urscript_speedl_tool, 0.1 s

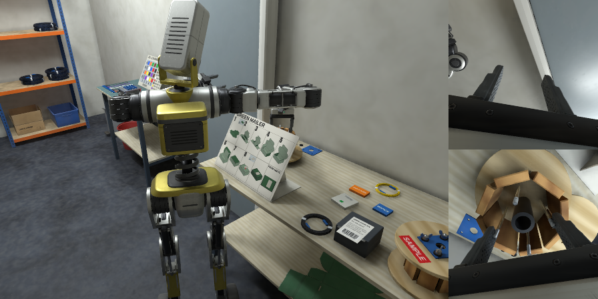R 280 663 1509, 0 100 0, -100 0 3, 89. L -33 415 1561, 78 0 63, -52 -57 64, 62. Base. Camera 1620, -1 46 89, 100 2 0

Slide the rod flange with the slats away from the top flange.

speedl(in_tool([0.083, -0.068, 0.001, 0.00, 0.00, 0.00]), a=5) # right
rq_move(71) # right
speedl(in_tool([0.000, 0.000, 0.000, 0.00, 0.00, 0.00]), a=5) # left
rq_move(110) # left
set_base([0.000, 0.000, 0.00])
